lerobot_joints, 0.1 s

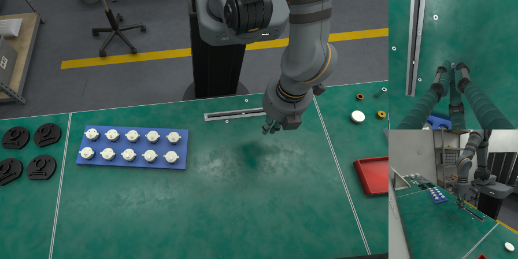R joints -6 -3 13 130 -11 42 30, 481 59 881, 0 0 -100, 54 84 0, 9. Torso joints 695. Base. Camera 754 -163 1528, -42 0 -91, 10 99 -4
{"j1.pos": -6.0, "j2.pos": -2.9, "j3.pos": 13.3, "j4.pos": 130.3, "j5.pos": -10.6, "j6.pos": 42.0, "j7.pos": 30.3, "grip.pos": 7, "t1.pos": 695.0, "forward.pos": 0.0, "left.pos": 0.0, "turn_left.pos": 0.0}

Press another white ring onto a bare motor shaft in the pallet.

{"j1.pos": -0.1, "j2.pos": -1.7, "j3.pos": 13.0, "j4.pos": 131.2, "j5.pos": -10.8, "j6.pos": 41.6, "j7.pos": 23.5, "grip.pos": 6, "t1.pos": 695.0, "forward.pos": 0.0, "left.pos": 0.0, "turn_left.pos": 0.0}
